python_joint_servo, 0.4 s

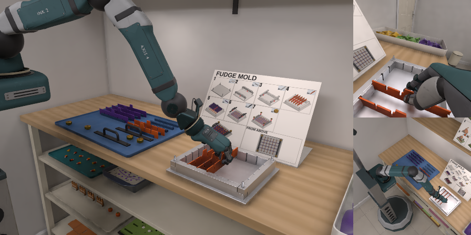R joints 58 63 92 -18 47, 437 -539 902, 50 2 -86, -6 -100 -6, 0, tips 15 40 124, 25 52 125, 6 54 125. Torso joints 780. Base. Camera -267 -925 1309, 73 60 -33, 63 -77 0
arm.servo_j([1.014, 1.095, 1.601, -0.311, 0.813])
arm.gripper.move(0.000)
arm.move_thumb(0.015, 0.040, 0.124)
arm.move_index(0.025, 0.052, 0.125)
arm.move_middle(0.006, 0.054, 0.125)
torso.move(0.780)
base.move(0.000, 0.000, 0.000)

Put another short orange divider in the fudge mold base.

arm.servo_j([1.012, 1.125, 1.585, -0.331, 0.812])
arm.move_thumb(0.017, 0.052, 0.120)
arm.move_index(0.023, 0.046, 0.123)
arm.move_middle(0.005, 0.048, 0.123)
